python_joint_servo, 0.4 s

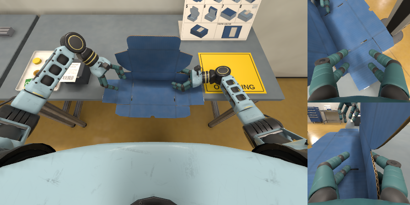R joints 20 26 -24 65 108 -74 -10, 489 -109 850, 8 95 -30, 100 -7 3, 40, tips 19 -28 131, 19 28 131, -19 28 131, -19 -28 131. L joints 31 40 -33 93 82 -94 -4, 445 170 903, -17 -52 -84, -84 52 -15, 46, tips 19 31 131, 19 -32 131, -19 -31 131, -19 31 131. Torso joints 741. Base. Head 0 66. Camera 110 1 1418, 41 0 -91, 0 -100 0
right.servo_j([0.355, 0.462, -0.418, 1.142, 1.880, -1.292, -0.177])
right.gripper.move(0.040)
right.move_thumb(0.019, -0.028, 0.131)
right.move_index(0.019, 0.028, 0.131)
right.move_middle(-0.019, 0.028, 0.131)
right.move_ring(-0.019, -0.028, 0.131)
left.servo_j([0.541, 0.702, -0.570, 1.627, 1.424, -1.633, -0.063])
left.gripper.move(0.046)
left.move_thumb(0.019, 0.031, 0.131)
left.move_index(0.019, -0.032, 0.131)
left.move_middle(-0.019, -0.031, 0.131)
left.move_ring(-0.019, 0.031, 0.131)
torso.move(0.741)
base.move(0.000, 0.000, 0.000)
head.move(0.000, 1.151)

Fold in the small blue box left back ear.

right.servo_j([0.349, 0.454, -0.419, 1.130, 1.870, -1.278, -0.200])
right.gripper.move(0.026)
right.move_index(0.019, 0.020, 0.129)
right.move_middle(-0.019, 0.025, 0.130)
right.move_ring(-0.019, -0.028, 0.132)
left.servo_j([0.434, 0.640, -0.369, 1.320, 1.606, -1.429, 0.247])
left.gripper.move(0.021)
left.move_thumb(0.019, 0.017, 0.128)
left.move_index(0.019, -0.013, 0.127)
left.move_middle(-0.019, -0.012, 0.127)
left.move_ring(-0.019, 0.012, 0.127)
